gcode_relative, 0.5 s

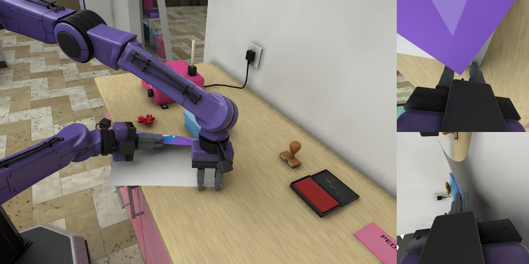R 512 255 56, 73 64 -23, -3 -31 -95, 5. L 682 189 14, 3 -8 -100, 94 34 0, 34. Camera 759 -252 517, -20 77 -60, 95 30 7

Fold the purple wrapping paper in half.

T1 G91 G1 X19.5 Y-37.1 Z-6.6 A2.2 B-0.1 C2.4 S0.5
T2 G91 G1 X-11.9 Y-26.7 Z-0.7 A1.6 B0.5 C-10.8 S33.9
